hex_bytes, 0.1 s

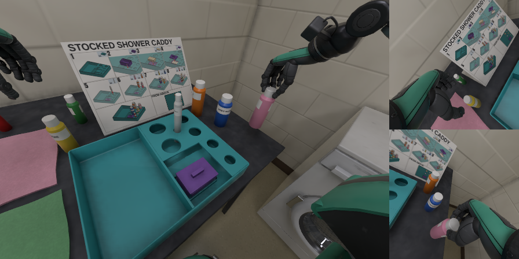R 255 188 401, 0 100 0, -35 0 94, 26, tips 15 26 124, 21 67 125, 4 66 125, -12 60 121, -28 63 109. L -350 167 286, 0 100 0, 22 0 -98, 58, tips 15 -10 125, 21 -83 125, 3 -83 125, -12 -84 122, -27 -86 109. Base. Head -26 32. Camera 397, 7 68 73, 100 -10 0

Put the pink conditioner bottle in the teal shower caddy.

8EE81C7E47FE7FE799E2C80080080080080080080080080080080080080080080080080080080080080063B800800800800800800800800800800800800800800800800800800800800
